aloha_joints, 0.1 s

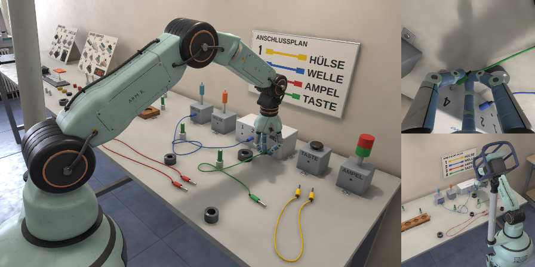R joints -11 46 69 -1 54 -111, 612 129 49, 6 2 -100, -55 83 -2, 6, tips 0 -16 145, 5 6 144, -6 6 143. Torso joints 280. Base. Camera 27 -573 574, 38 81 -46, 91 -42 0
[-0.200, 0.808, 1.210, -0.024, 0.935, -1.944, 0.04, 0.000, -0.016, 0.145, 0.005, 0.006, 0.144, -0.006, 0.006, 0.143, 0.280, 0.000, 0.000, 0.000]

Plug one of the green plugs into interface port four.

[-0.201, 0.816, 1.195, -0.023, 0.943, -1.944, 0.03, 0.000, 0.003, 0.135, -0.013, -0.008, 0.129, 0.010, -0.006, 0.130, 0.280, 0.000, 0.000, 0.000]
